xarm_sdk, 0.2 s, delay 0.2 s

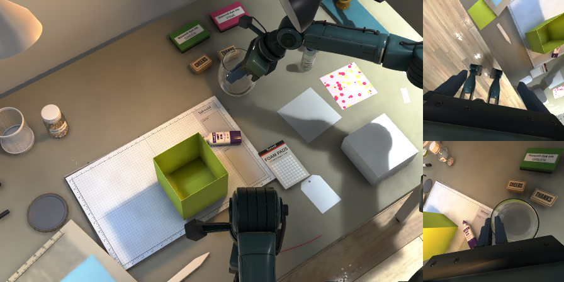R 537 -541 840, 59 16 -79, -8 -97 -25, 8. L 415 -30 1099, 0 0 -100, 0 -100 0, 110. Camera 408 250 2043, 11 -45 -89, -98 -21 -1
right.set_servo_cartesian([537.3, -541.3, 839.9, -162.7, -33.9, -14.4])
right.set_gripper_position(60)
left.set_servo_cartesian([415.4, -30.0, 1098.5, -180.0, 0.0, 0.1])
left.set_gripper_position(850)

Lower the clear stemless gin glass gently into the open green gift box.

right.set_servo_cartesian([535.0, -540.6, 844.0, -162.7, -34.0, -14.4])
right.set_gripper_position(0)
left.set_servo_cartesian([415.3, -30.1, 1098.6, -180.0, 0.0, 0.1])
